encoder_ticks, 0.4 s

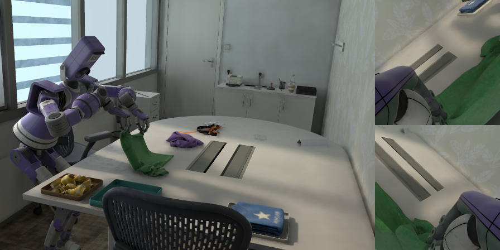R joints 106 53 -59 134 56 -88 59, 484 -118 224, 12 3 -99, 96 25 12, 0, tips 16 41 125, 22 51 126, 8 52 125, -12 47 122. L joints 104 65 -76 137 43 -73 66, 480 169 142, 12 -2 -99, -98 16 -12, 0, tips 15 -39 125, 21 -52 126, 7 -52 125, -12 -46 122. Torso joints 330. Base. Camera 1246 -1916 782, -22 94 -26, 97 24 6
3252,2649,1377,3576,2682,1048,2718,0,16,41,125,22,51,126,8,52,125,-12,47,122,3229,2793,1184,3603,2533,1219,2799,0,15,-39,125,21,-52,126,7,-52,125,-12,-46,122,330,0,0,2048

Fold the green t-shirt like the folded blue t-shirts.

3226,2652,1361,3608,2725,1017,2725,0,22,86,96,17,22,110,5,38,118,-12,48,122,3203,2800,1167,3621,2576,1203,2779,0,22,-85,96,18,-23,110,5,-38,117,-12,-46,122,330,0,0,2048
